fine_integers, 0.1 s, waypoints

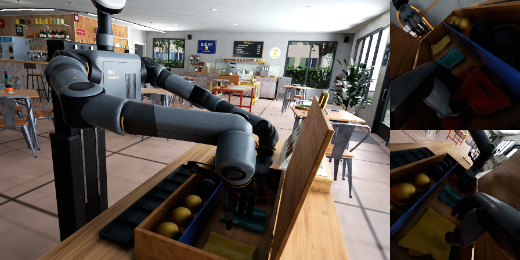R 657 -269 138, 0 0 -100, 5 100 0, 40, tips 17 18 123, 26 75 124, 6 75 124, -15 75 121. L 663 97 38, 0 0 -100, 1 100 0, 45, tips 17 -15 124, 26 -77 125, 6 -77 125, -15 -77 121. Base. Camera 750 -802 495, -35 90 -26, 93 37 6
65660,-26850,13755,841,31403,-41,3997,1709,1841,12324,2607,7462,12436,560,7515,12437,-1514,7546,12101,66337,9678,3817,-226,-31390,18,4492,1696,-1548,12357,2624,-7657,12465,560,-7723,12470,-1530,-7722,12084,0,0,0

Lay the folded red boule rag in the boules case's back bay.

65610,-26946,13804,838,31385,-27,3981,1719,1827,12324,2598,7470,12434,560,7474,12500,-1548,7522,12098,66151,9603,3017,-361,-31430,-52,4190,1696,-1648,12357,2624,-7757,12465,560,-7529,12471,-1530,-7722,12184,-1,1,0
